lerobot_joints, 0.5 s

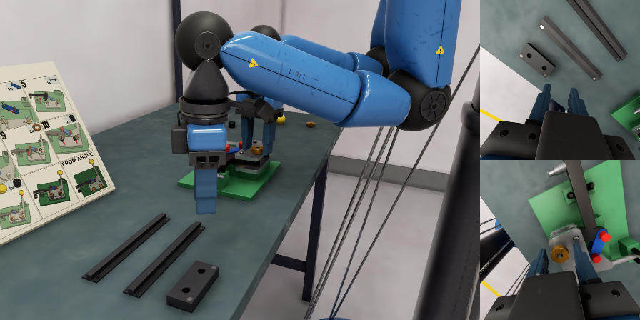R joints -46 1 105 0 -106 -34, 334 43 90, 1 0 -100, 98 -18 1, 45. L joints 35 -15 125 0 -110 -1, 287 361 115, 0 0 -100, 57 -82 0, 32. Torso joints 819. Base. Camera 36 794 379, 38 -85 -37, -91 -42 3
{"right_j1.pos": -45.9, "right_j2.pos": 1.4, "right_j3.pos": 104.6, "right_j4.pos": -0.5, "right_j5.pos": -105.9, "right_j6.pos": -34.1, "right_grip.pos": 47, "left_j1.pos": 35.2, "left_j2.pos": -15.1, "left_j3.pos": 125.4, "left_j4.pos": 0.1, "left_j5.pos": -109.9, "left_j6.pos": -0.5, "left_grip.pos": 34, "t1.pos": 819.0, "forward.pos": 0.0, "left.pos": 0.0, "turn_left.pos": 0.0}

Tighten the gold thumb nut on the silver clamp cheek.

{"right_j1.pos": -45.9, "right_j2.pos": 1.5, "right_j3.pos": 104.6, "right_j4.pos": -0.5, "right_j5.pos": -105.9, "right_j6.pos": -34.1, "right_grip.pos": 44, "left_j1.pos": 35.2, "left_j2.pos": -15.1, "left_j3.pos": 125.4, "left_j4.pos": 0.1, "left_j5.pos": -109.9, "left_j6.pos": -0.5, "left_grip.pos": 34, "t1.pos": 819.0, "forward.pos": -0.1, "left.pos": 0.0, "turn_left.pos": 0.0}
